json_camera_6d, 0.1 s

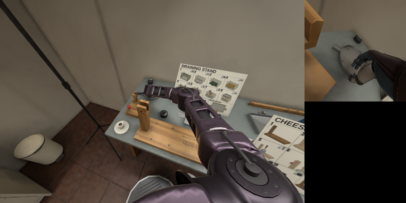R -13 -35 823, 1 62 79, 15 -78 61, 24, tips 13 21 104, 20 57 105, 5 58 105, -8 33 56, -18 32 50. Base. Head -24 48. Camera 624, 0 -67 -74
{"arm": {"position": [-0.013, -0.035, 0.823], "rotation": [-0.988, -0.115, 0.102, 0.154, -0.778, 0.610], "gripper": 0.024, "thumb": [0.013, 0.021, 0.104], "index": [0.020, 0.057, 0.105], "middle": [0.005, 0.058, 0.105], "ring": [-0.008, 0.033, 0.056], "little": [-0.018, 0.032, 0.050]}, "base": [0.000, 0.000, 0.000], "head": [-0.417, 0.836]}

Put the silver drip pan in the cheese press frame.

{"arm": {"position": [-0.013, -0.031, 0.828], "rotation": [-0.988, -0.115, 0.103, 0.154, -0.778, 0.609], "gripper": 0.024, "thumb": [0.013, 0.021, 0.104], "index": [0.020, 0.058, 0.105], "middle": [0.005, 0.058, 0.105], "ring": [-0.009, 0.034, 0.056], "little": [-0.017, 0.032, 0.050]}, "base": [0.000, 0.000, 0.000], "head": [-0.418, 0.836]}
